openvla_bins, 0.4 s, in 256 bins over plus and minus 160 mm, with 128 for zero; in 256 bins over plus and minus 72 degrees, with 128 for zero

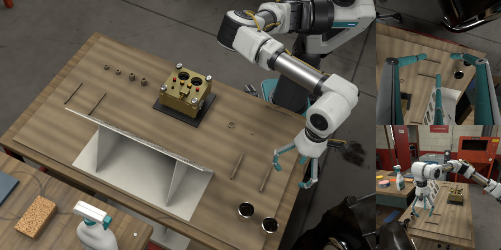R 309 134 1239, -6 55 83, -65 61 -45, 72, tips 0 -42 200, 37 21 200, -36 21 199. Base. Camera 1250, 7 -56 -83

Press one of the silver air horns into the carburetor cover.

74 169 130 128 128 128 105 128 128 128 128 128 128 128 128 128 128 128 128
